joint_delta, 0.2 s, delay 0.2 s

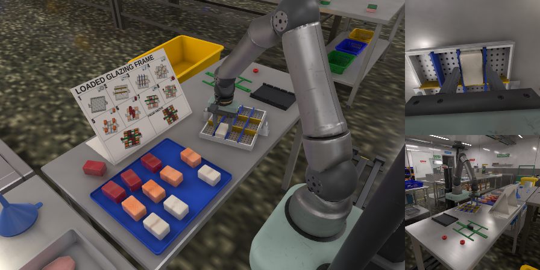R joints 25 30 5 113 -4 38 -124, 481 -169 50, 0 0 -100, 96 28 0, 50. Torso joints 521. Base. Camera -8 547 749, 48 -58 -65, -78 -63 -1

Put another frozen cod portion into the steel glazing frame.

R490455502508506537526500
